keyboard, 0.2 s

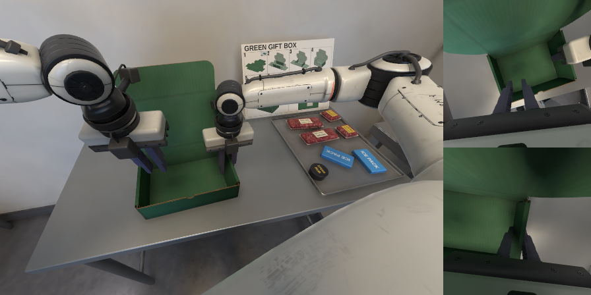R 16 462 337, -1 100 0, 97 1 26, 21. L -160 341 254, 3 98 20, 100 -4 8, 24. Base. Head -27 47. Camera 491, 0 73 68, 100 0 0

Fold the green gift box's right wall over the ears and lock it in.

R> d6 w1 x20 L> d53 f4 s4 i11 e9 l1 x24
